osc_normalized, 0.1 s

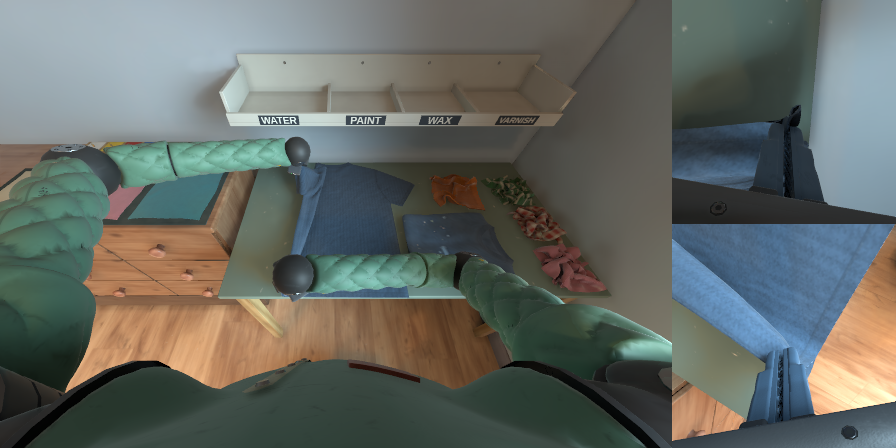R 415 144 838, 32 24 -92, -76 -51 -40, 2. L 903 171 892, 63 20 -75, 77 -16 61, 4. Base. Head 0 52. Camera 139 2 1481, 61 0 -79, 0 -100 0

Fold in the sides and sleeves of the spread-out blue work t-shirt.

[0.002, 0.034, -0.002, -0.037, -0.001, -0.001, 1.00, 0.005, 0.101, -0.019, -0.056, 0.001, -0.002, 0.99, 0.000, 0.000, 0.000, 0.000, 0.000]
